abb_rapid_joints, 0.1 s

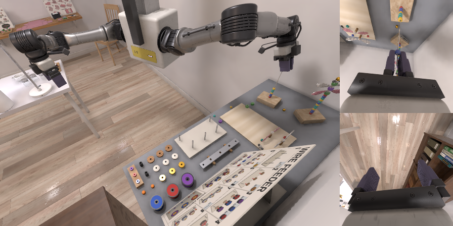R joints 95 21 -72 84 -88 110 -116, 559 -81 1087, 0 0 -100, 0 100 0, 94. L joints 138 55 59 108 93 76 77, -120 722 1018, 13 39 -91, -95 33 0, 11. Torso joints 329. Base. Camera 693 727 1450, -50 -48 -72, -61 79 -10
T_ROB_R: MoveAbsJ [94.6,21.1,-71.6,84.1,-87.6,110.4,-115.9], vmax, fine, tool0;
T_ROB_R: g_MoveTo 94.0;
T_ROB_L: MoveAbsJ [138.4,54.9,58.6,107.9,92.8,76.5,77.4], vmax, fine, tool0;
T_ROB_L: g_MoveTo 11.5;
Set_torso [328.8];
Set_base [0.0,0.0,0.0];

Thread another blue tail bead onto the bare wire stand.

T_ROB_L: MoveAbsJ [138.4,56.0,61.4,108.5,94.7,74.1,75.6], vmax, fine, tool0;
T_ROB_L: g_MoveTo 8.6;
Set_base [-0.1,0.0,0.0];
